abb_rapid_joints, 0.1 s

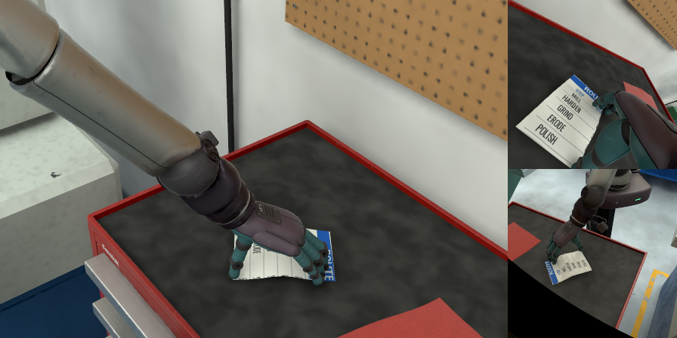R joints 11 27 -32 119 132 -12 -95, 383 -324 13, 1 0 -100, 24 -97 1, 96, tips 15 -10 123, 21 104 124, 4 109 124, -13 105 122, -28 103 103. Torso joints 719. Camera -317 -375 720, 79 9 -60, 12 -99 1
MoveAbsJ [11.0,26.6,-31.6,118.9,131.6,-12.1,-94.5], vmax, fine, tool0;
g_MoveTo 96.0;
Set_thumb [14.9,-10.0,123.4];
Set_index [21.0,104.2,124.3];
Set_middle [3.9,109.4,123.8];
Set_ring [-12.7,104.8,121.8];
Set_little [-28.1,103.2,102.9];
Set_torso [718.7];

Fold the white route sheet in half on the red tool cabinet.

MoveAbsJ [10.7,26.2,-31.7,119.0,131.4,-12.4,-94.4], vmax, fine, tool0;
g_MoveTo 90.2;
Set_thumb [14.9,-0.9,125.9];
Set_index [21.0,100.7,125.5];
Set_middle [3.9,103.3,125.0];
Set_ring [-12.7,100.8,121.8];
Set_little [-28.0,100.2,104.4];
